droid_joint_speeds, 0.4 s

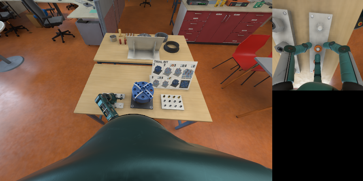R joints -33 17 75 -38 -78 -108, 469 177 28, 0 0 -100, -82 57 0, 39, tips 0 -28 152, 24 14 152, -24 14 152. Torso joints 726. Camera 99 -6 846, 52 -5 -85, -9 -100 0

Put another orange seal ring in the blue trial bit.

[0.00, 0.00, 0.00, 0.00, 0.00, 0.01, 0.78, 0.000, 0.009, -0.003, -0.010, -0.008, -0.004, 0.012, -0.007, -0.004, 0.000]
